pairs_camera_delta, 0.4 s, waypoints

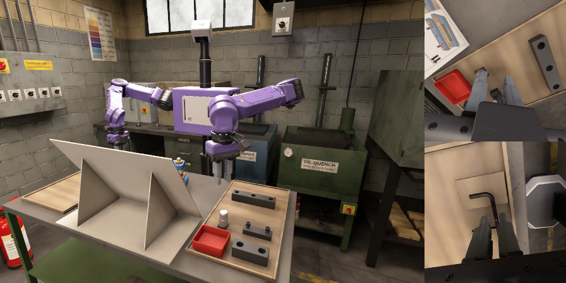R -456 75 1104, 0 95 31, 37 -29 88, 15. L 32 114 687, 0 95 31, 89 -14 43, 25. Base. Camera 453, -1 -95 -30

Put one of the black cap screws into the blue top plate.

R: position x=+0 y=+0 z=+0 | L: position x=+69 y=+75 z=-59 rotation rx=+0.0 ry=+22.5 rz=+7.1 | base forward=+0 left=+0 turn_left=+0.0
